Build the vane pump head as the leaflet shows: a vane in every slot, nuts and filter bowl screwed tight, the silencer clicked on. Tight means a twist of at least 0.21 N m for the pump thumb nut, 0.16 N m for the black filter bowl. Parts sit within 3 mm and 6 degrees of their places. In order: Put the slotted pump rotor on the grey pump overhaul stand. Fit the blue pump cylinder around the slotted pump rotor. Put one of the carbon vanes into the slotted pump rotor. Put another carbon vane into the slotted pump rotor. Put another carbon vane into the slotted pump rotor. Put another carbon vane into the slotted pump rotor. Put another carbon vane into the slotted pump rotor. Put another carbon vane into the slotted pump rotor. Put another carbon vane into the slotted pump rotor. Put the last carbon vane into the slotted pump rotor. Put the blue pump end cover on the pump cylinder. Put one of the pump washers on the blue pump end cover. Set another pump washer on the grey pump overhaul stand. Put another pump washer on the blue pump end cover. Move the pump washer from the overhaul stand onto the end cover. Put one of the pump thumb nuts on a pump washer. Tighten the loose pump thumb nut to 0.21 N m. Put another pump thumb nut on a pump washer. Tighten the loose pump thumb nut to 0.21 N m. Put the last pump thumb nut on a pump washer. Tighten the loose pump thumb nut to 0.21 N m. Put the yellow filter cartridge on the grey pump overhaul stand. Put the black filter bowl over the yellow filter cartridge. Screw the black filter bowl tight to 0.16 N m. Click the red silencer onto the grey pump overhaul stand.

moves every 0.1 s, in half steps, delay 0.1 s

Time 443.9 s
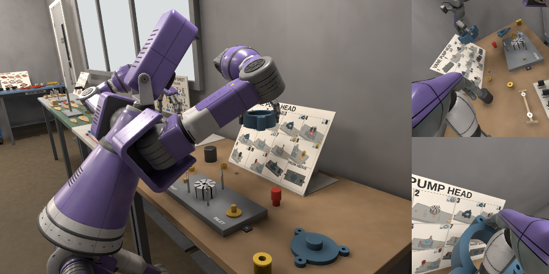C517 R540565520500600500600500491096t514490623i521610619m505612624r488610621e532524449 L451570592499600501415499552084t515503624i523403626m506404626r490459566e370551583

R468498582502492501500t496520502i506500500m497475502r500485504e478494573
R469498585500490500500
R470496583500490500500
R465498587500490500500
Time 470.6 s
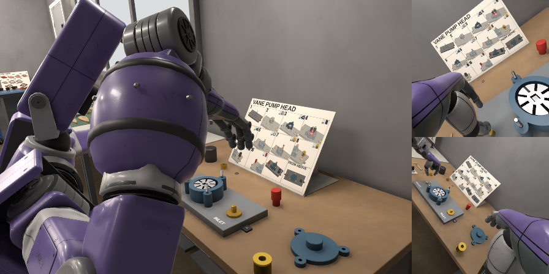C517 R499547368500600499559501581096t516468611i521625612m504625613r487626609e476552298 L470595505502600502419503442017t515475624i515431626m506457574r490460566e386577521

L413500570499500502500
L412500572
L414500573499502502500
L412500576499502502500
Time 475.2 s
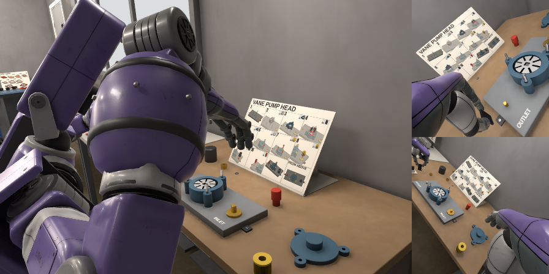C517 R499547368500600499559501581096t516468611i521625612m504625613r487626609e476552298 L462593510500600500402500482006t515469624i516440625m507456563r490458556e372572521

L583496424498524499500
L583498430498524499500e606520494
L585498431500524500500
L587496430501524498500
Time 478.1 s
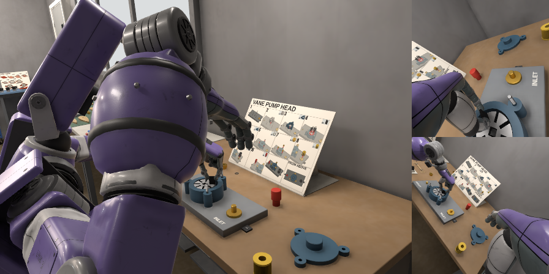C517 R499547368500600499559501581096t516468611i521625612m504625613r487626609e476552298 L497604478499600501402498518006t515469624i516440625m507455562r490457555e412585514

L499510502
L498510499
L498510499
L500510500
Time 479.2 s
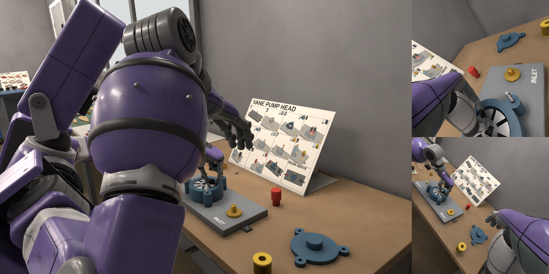C517 R499547368500600499559501581096t516468611i521625612m504625613r487626609e476552298 L497607478499600501402498518009t515470624i515438625m507455562r490457555e412586513

Lt500502500i500498500
Lt500503500i500498500
Lt500504501i500493500m500501504r500501504
Li499492500r500503506
L500500500t500503500i499491500m499501508r500502508
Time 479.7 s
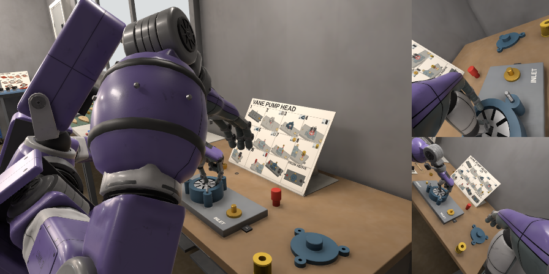C517 R498547368500600499559501581096t516468611i521625612m504625613r487626609e476552298 L496607478498600501402498518013t515474624i516435625m507456564r490458557e412586513

Lm499501507
L497492501t500501500i500496500m500500503r500500504
L494472504500496500500m500500502r500500503
L482458517500492500500i500502500m500500502
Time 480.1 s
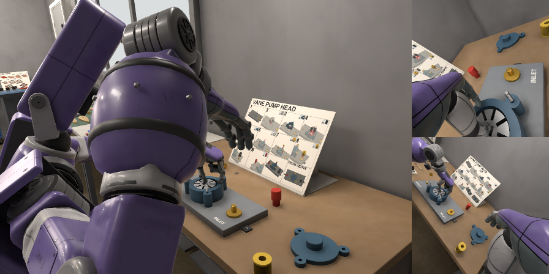C517 R499547368500600499559501581096t516468611i521625612m504625613r487626609e476552298 L496606478498600501402498518019t515476624i515427625m506457571r490460565e412585514

L461454538500486500500i500504500m500500503
L442462558500482500500
L428470574500478500500e416472530
L421482578500478500500
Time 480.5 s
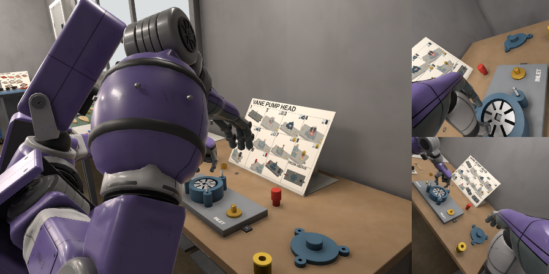C517 R499547368500600499559501581096t516468611i521625612m504625613r487626609e476552298 L487597487499600501400499507018t515476624i515430625m506457574r490460566e400580519

L419494575500478500500
L418500574499478502500
L415502580499476502500
L414502584500476500500
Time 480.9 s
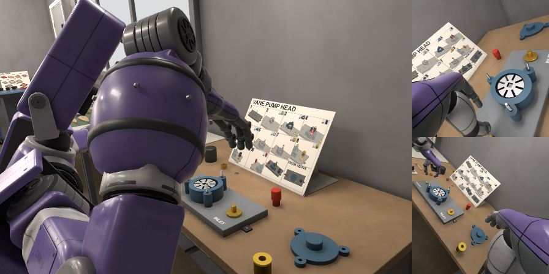C517 R499547368500600499559501581096t516468611i521625612m504625613r487626609e476552298 L470596503499600501400499490017t515476624i515430625m506457574r490460566e377575522

L416502584500478500500
L416502582500478500500
L421498582500478500500
L421496582500476500500
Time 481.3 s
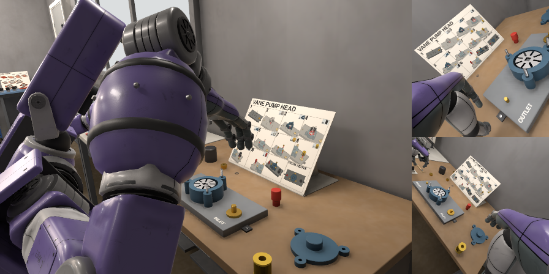C517 R499547368500600499559501581096t516468611i521625612m504625613r487626609e476552298 L452596521499600501404499474017t515476624i515430625m506457574r490460566e353561517

L418496579500476500500e422428457
L415502575500478500500e435432454
L417510576501478498500e445446456
L422528570500478500500
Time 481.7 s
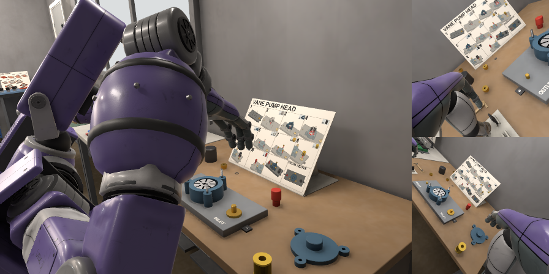C517 R499547368500600499559501581096t516468611i521625612m504625613r487626609e476552298 L435596537499600500409500458017t515476624i515430625m506457574r490460566e339547508

L437548554500478500500
L456562538500482500500
L476560522500488500500
L491542507500494500500
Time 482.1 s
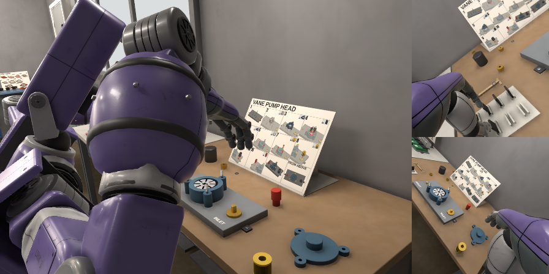C517 R499547368500600499559501581096t516468611i521625612m504625613r487626609e476552298 L423606548500600500416500446017t515476624i515430625m506457574r490460566e336544505

L497522501
L500506500
hold
hold
L503514499
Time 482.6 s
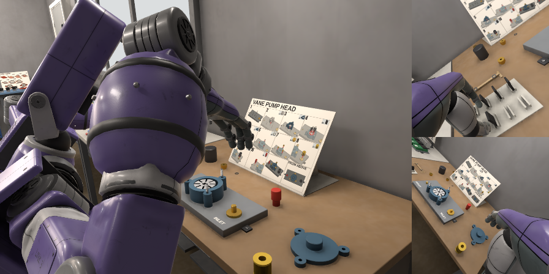C517 R499547368500600499559501581096t516468611i521625612m504625613r487626609e476552298 L422610549500600500417500444017t515476624i515430625m506457574r490460566e336544505

L504528500500498500500
L504530500
L504522500
L501514498
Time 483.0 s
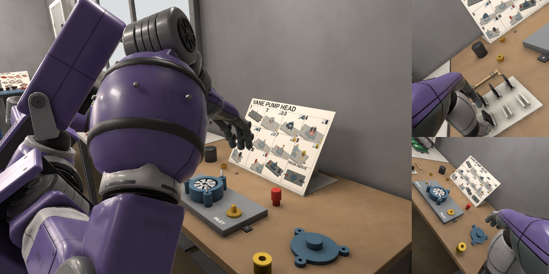C517 R499547368500600499559501581096t516468611i521625612m504625613r487626609e476552298 L423615548500600500417500444017t515476624i515430625m506457574r490460566e338545506

L500504500
hold
hold
Lt500497500i500502500
Lt500495500i500504500
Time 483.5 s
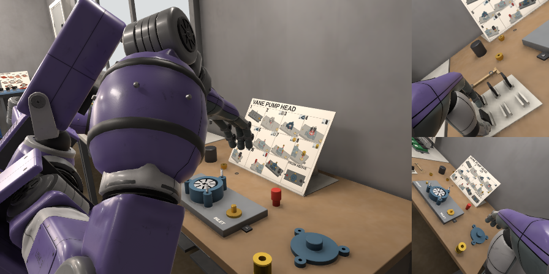C517 R499547368500600499559501581096t516468611i521625612m504625613r487626609e476552298 L423616548500600500417500444017t515475624i515430625m506457574r490460566e338545506

Li500504500
Lt500495500i500504500
Lt500496500i500504500
Lt500496500i500504500
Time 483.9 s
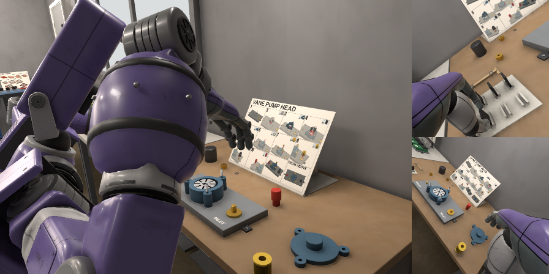C517 R499547368500600499559501581096t516468611i521625612m504625613r487626609e476552298 L423616548500600500417500444008t515469624i515435625m506457574r490460566e338545506

Lt500496500i500504500
Lt500500499i500501500
Lt501495498i501505498r500500499
Lt501489497i502510497m500500497r500500497
Lt501486496i502514496
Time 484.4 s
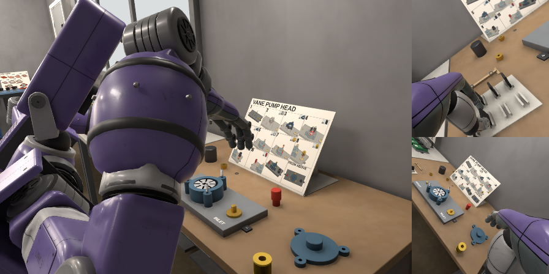C517 R499547368500600499559501581096t516468611i521625612m504625613r487626609e476552298 L423616548500600500417500444006t515468624i516437625m506457574r490460566e338545506

Li502513496m500500497r500500497
L500498500m500500497r500500497
L501484498t502487496m500500497
L502468494m500500497r500500497
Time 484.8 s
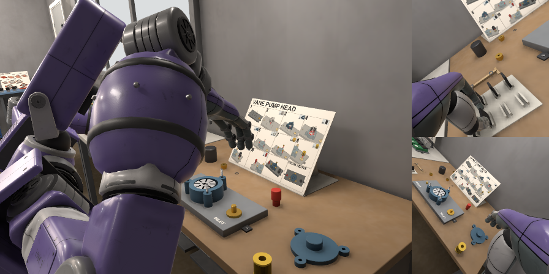C517 R499547368500600499559501581096t516468611i521625612m504625613r487626609e476552298 L423616548500600500417500444005t515467624i516438625m507456570r490460561e337545506

L516454483502492501500m500500497r500499497
L535448467500484500500
L560456449499478502500m500500497r500499497
L575468438499476502500
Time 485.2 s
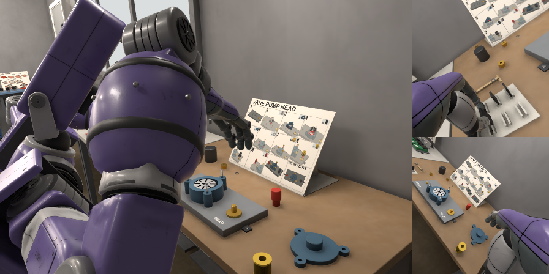C517 R498547368500600499559501581096t516468611i521625612m504625613r487626609e476552298 L428606543500600500422500437005t515467624i516438625m507456566r490459558e339546508

L585476429500474500500
L585480425500472500500m500499498r500499499
L585484420500472500500
L584488418500472500500e648608539
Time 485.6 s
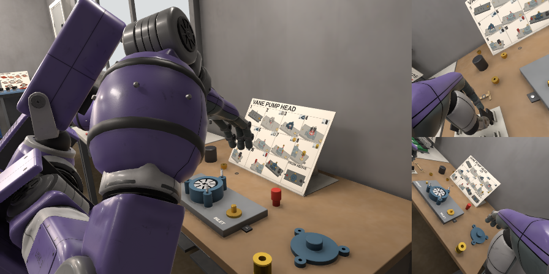C517 R498547368500600499559501581096t516468611i521625612m504625613r487626609e476552298 L445601528500600500435500424005t515467624i516438625m507456564r490458556e358566519

L584490416500472500500
L583490419501474503500e666552506
L583492419499474502500e658514495
L582492426499476502500e635460493
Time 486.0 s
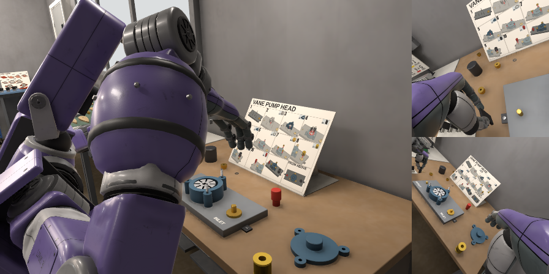C517 R498547368500600499559501581096t516468611i521625612m504625613r487626609e476552298 L463599511500600500452500412005t515467624i516438625m507455563r490457556e391578521

L583492428501476503500e625420486
L583490428502474501500e622408472
L583490428501474498500e614416460
L578490430500474500500e608430447
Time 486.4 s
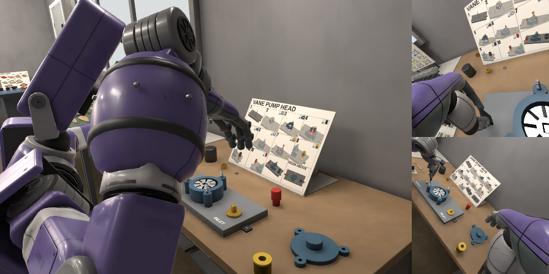C517 R498547368500600499559501581096t516468611i521625612m504625613r487626609e476552298 L480597496499600500469500405005t515467624i516438625m507455563r490457556e417561515

L558502448498482499500e575452455
L537514468498488499500e545474469
L519514486e522486483
L506508496500498500500e506498496
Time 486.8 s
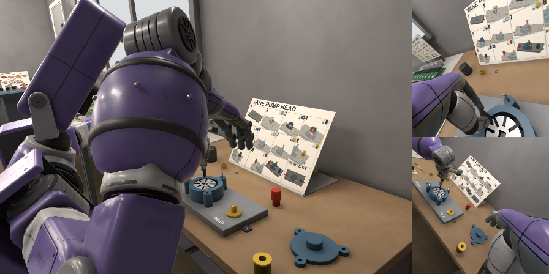C517 R499547368500600499559501581096t516468611i521625612m504625613r487626609e476552298 L491598486499600500482500402005t515467624i516438625m507455563r490457556e429554508

L501500498501500498500
hold
hold
L497500501503500499500
